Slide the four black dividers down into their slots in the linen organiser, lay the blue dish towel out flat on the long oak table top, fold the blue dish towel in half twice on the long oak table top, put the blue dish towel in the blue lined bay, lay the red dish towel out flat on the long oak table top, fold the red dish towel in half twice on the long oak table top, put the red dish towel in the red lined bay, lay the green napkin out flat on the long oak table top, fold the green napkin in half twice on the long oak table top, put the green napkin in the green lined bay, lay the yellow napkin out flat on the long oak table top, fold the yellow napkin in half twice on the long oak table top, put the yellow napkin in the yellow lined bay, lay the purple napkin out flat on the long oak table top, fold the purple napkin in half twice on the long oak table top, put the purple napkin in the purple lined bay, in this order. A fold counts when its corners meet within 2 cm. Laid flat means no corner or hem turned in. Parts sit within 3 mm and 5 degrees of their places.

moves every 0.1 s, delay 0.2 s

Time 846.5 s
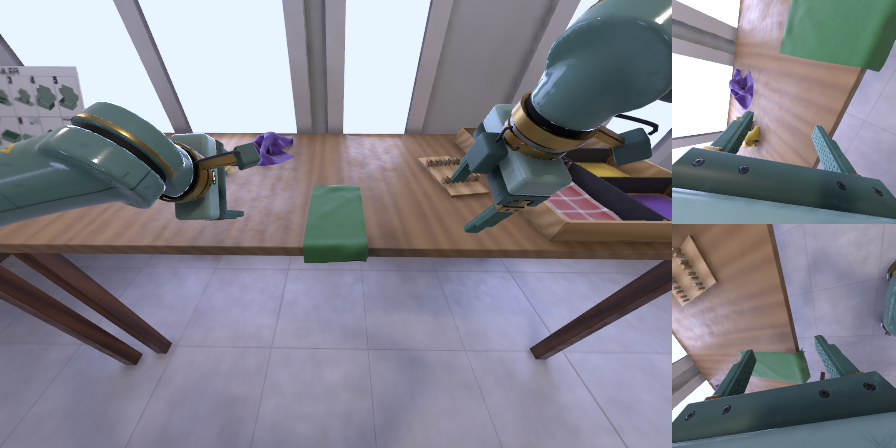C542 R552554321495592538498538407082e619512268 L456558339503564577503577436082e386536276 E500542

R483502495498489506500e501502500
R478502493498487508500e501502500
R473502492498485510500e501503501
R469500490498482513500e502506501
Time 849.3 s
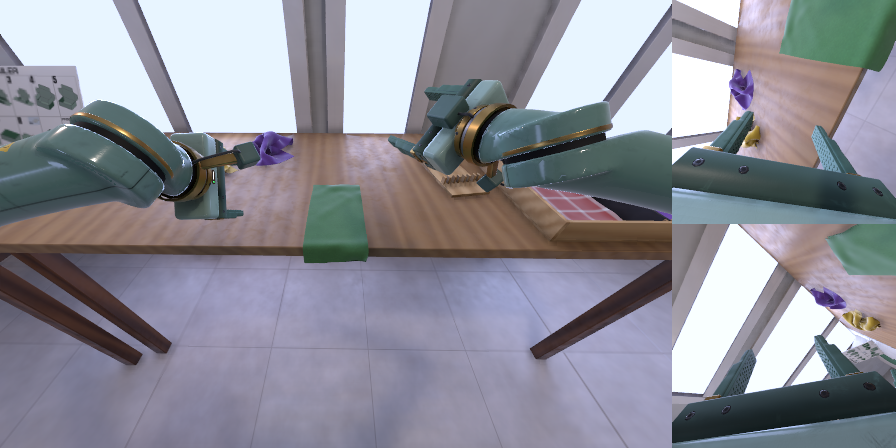C542 R535533352467518593442574465082e620533274 L456558339503564577503577436082e386536276 E500542

R516532484486502476500e497503504
R514528483487500478500e497502504
R512522484488499480500e497501503
R510518484490498482500e497501503
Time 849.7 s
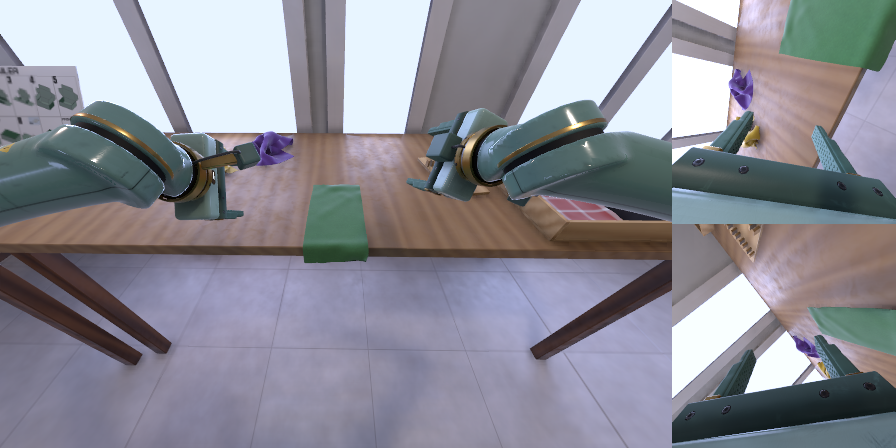C542 R542548346484546587468581452082e619534275 L456558339504564577503577436082e386536276 E500542

R508515486491497485500e498501502
R506512489493497489500e498502502
R504507492495498492500e498501502
R503504494497499495500
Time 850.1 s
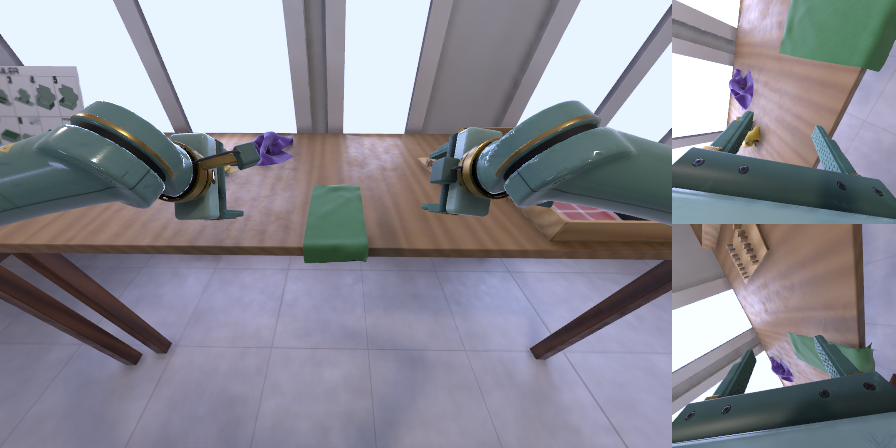C542 R546557340494560579490579439082e618536276 L456558339503564577503577436082e386536276 E500542

hold
R501500499499500499500
R500499500
R500499500500500500500
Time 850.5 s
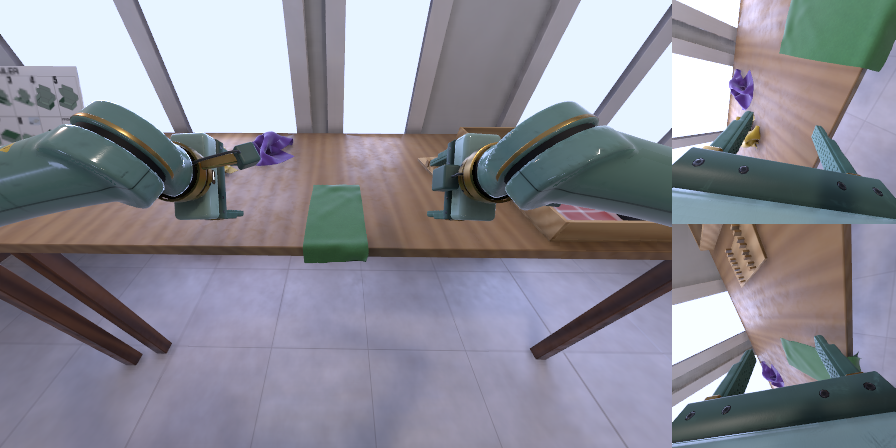C542 R547558339497564577495577436082e618536276 L456558339504564577503577436082e386536276 E500542

R500499499501500500510 L500499499500500500510
R498502497 L503501497501500500500
R494505495502500500500 L507504495502500500500
R488510491506500500500 L513510491505499500500
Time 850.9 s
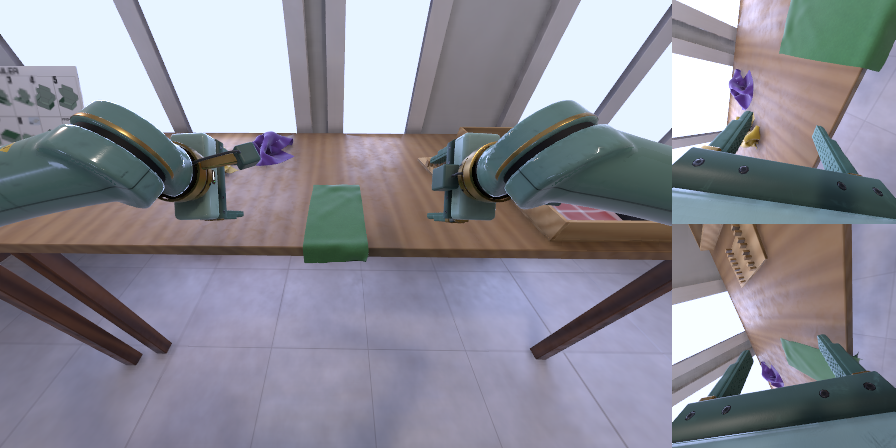C542 R547558338497564577496577436092e618536276 L456558339503564577504577436093e386536276 E500542

R482516486508500500500 L518515486508499500500
R477520483509501500500 L522519484510500500500
R475521482510501500500 L523521483510500500500
R475521482511500500500 L523522482510499500500
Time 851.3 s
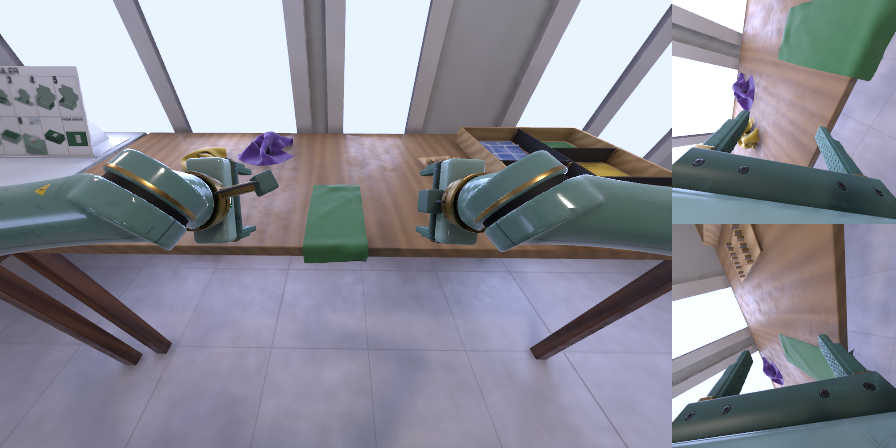C542 R541564334497556582496582443092e615539279 L462563334503557582504582443092e389539279 E500542

R476521483511500500500 L524522481510499500500
R476521484511501500500 L524522483511499500500
R476523486511501500500 L523523486512500500500
R477525489513501500500 L522524489513500500500
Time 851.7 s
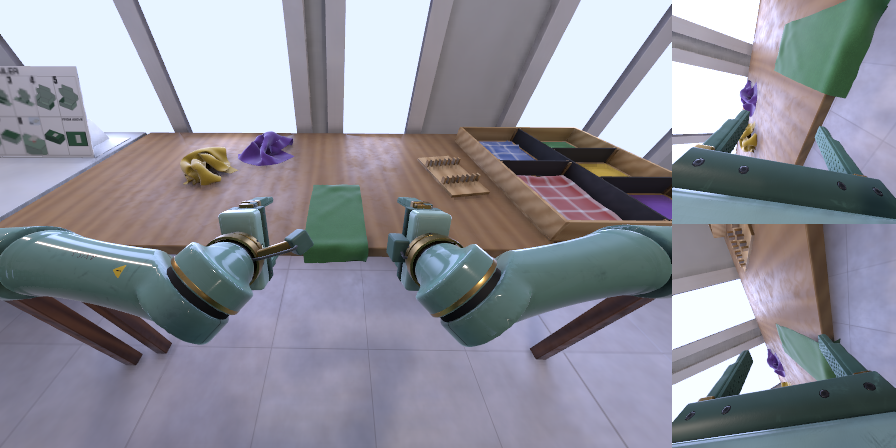C542 R530573327498542591495591458092e605548286 L473573327502543590505590457092e398548286 E500542

R479526492516501500500 L522526492515499500500e529535503
R479528493517501500500 L521527494517499500500e529533501
R480529494517500500500 L520528495517499500500e528531499
R484525501514500500500 L515524501514500500500e522519500
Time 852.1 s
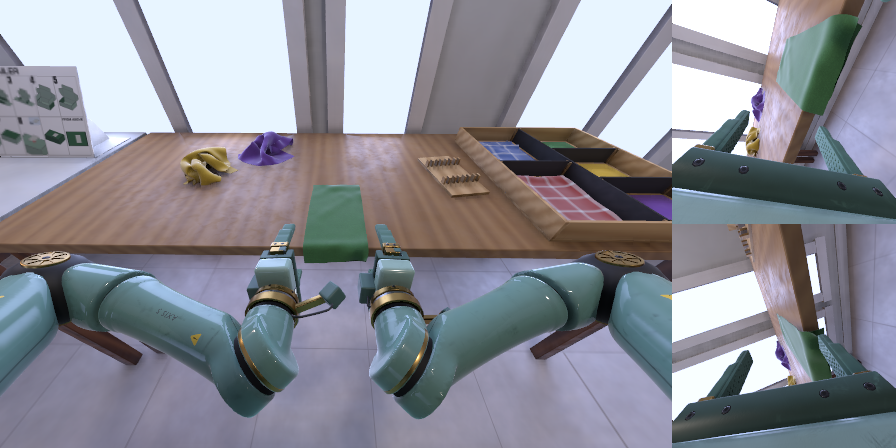C542 R521585323499522598494597478092e591564290 L483584323501523597505597477092e411564289 E500542

R490518510510500499500 L511518509510500500500e516505502
R496512514505500499500 L505512513505500500500
R500506514 L501507513
R501502509 L500503509
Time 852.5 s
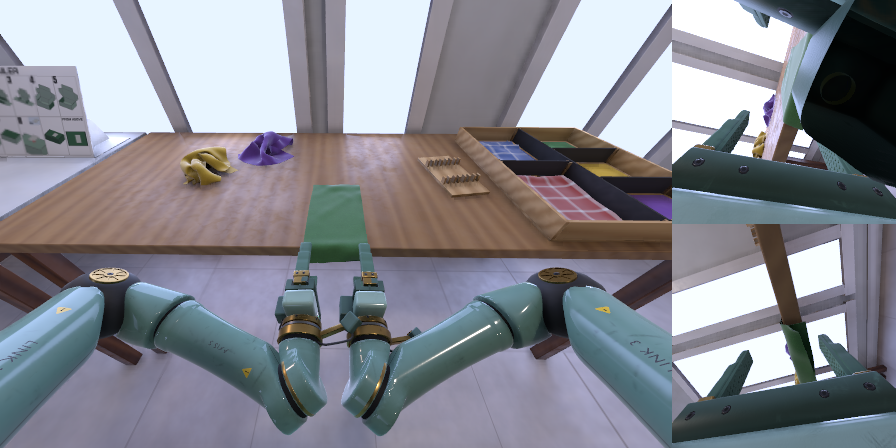C542 R515594325500503600495600497092e581573289 L489594324500504600505600496092e421573289 E500542

hold
L500499500500500500500
hold
R500499500500500500480 L500499500500500500480
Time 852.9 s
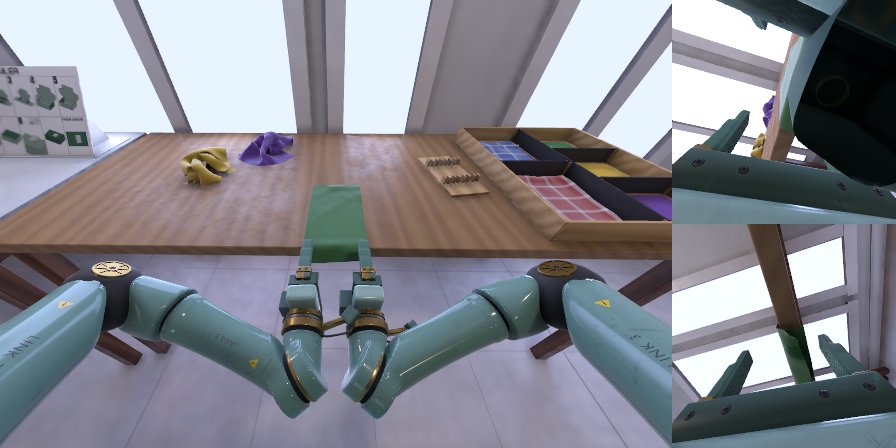C542 R515596328500503600495600497092e581570291 L489595328500503600505600497092e422571290 E500542

R500501500 L500501500
R500502500 L500503500
R500504502 L500504501
R501505504 L500505503
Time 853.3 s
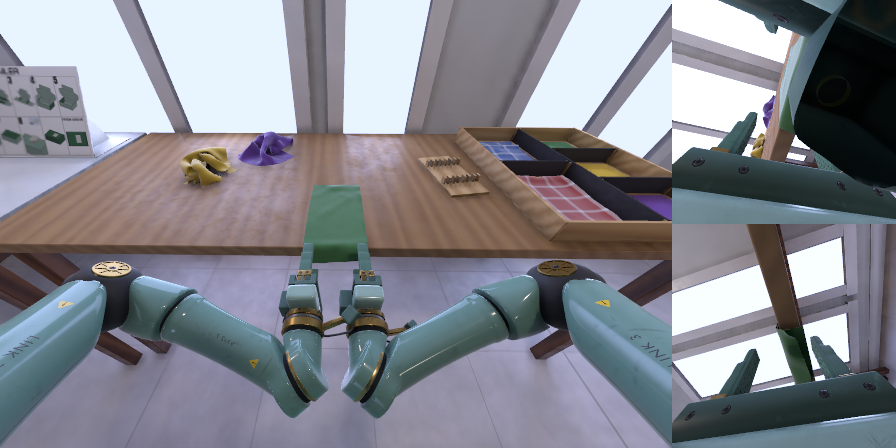C542 R515596328500503600495600497072e581570291 L489595328500503600505600497072e422571290 E500542

R501503506e498493504 L500504506
R500500509 L499501508
R499499510 L500499509
R499499510 L500499509e503490505
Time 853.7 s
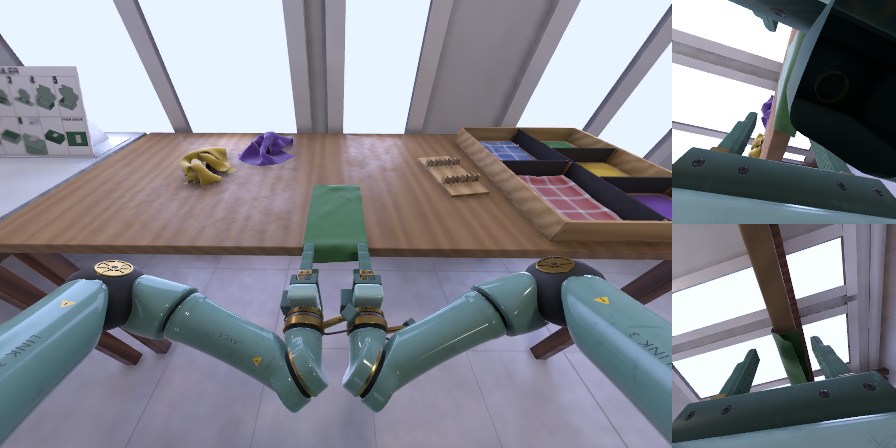C542 R515597330500502600495600498072e580569291 L489597330500503600505600497072e423570291 E500542

R500500510 L501499509
R500500510 L501499508
R500498508 L500497507
R500496505 L500495505
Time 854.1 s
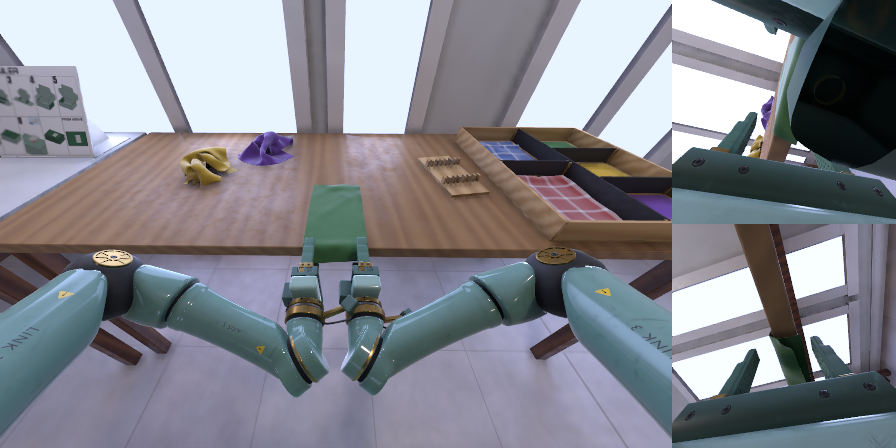C542 R515598335500503600495600498072e579566293 L489597334500503600506600497072e424567292 E500542

R501494501 L500493502
R501492497 L500491498
R501492494 L499491496
R500492492e502499500 L499492495
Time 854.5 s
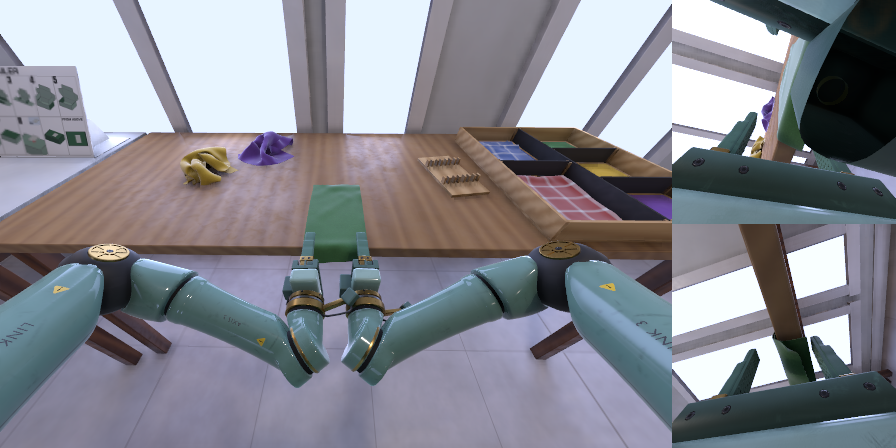C542 R515596337500503600495600497072e579564294 L489595336500503600505600497072e424564293 E500542

R500492491 L500493495
R499492491 L500493495
R500492493 L500493495
R500490495 L500492496
